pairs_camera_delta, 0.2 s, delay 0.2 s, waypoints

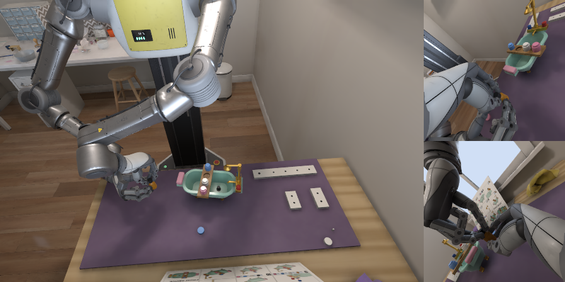R -229 164 796, 100 -2 6, 6 72 -70, 15, tips 16 34 134, 27 65 135, 7 64 135, -11 46 60. L -223 136 773, 5 69 72, -57 61 -54, 6, tips 17 -38 134, 26 -63 136, 7 -57 134, -11 -46 60. Base. Camera 780, -5 -69 -72

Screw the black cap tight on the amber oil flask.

R: position x=+1 y=+0 z=+0 rotation rx=-0.3 ry=-0.8 rz=+0.2 grip=-15 thumb thumb_x=+3 thumb_y=+24 thumb_z=-8 index index_x=-3 index_y=-13 index_z=-4 middle middle_x=-1 middle_y=-12 middle_z=-5 ring ring_x=+0 ring_y=+0 ring_z=+0 | L: position x=+0 y=+0 z=-1 rotation rx=+0.5 ry=+7.9 rz=+7.8 grip=-6 thumb thumb_x=-4 thumb_y=-9 thumb_z=-3 index index_x=-2 index_y=+11 index_z=-4 middle middle_x=+0 middle_y=-1 middle_z=+0 ring ring_x=+0 ring_y=+1 ring_z=+0 | base forward=+0 left=+0 turn_left=+0.0
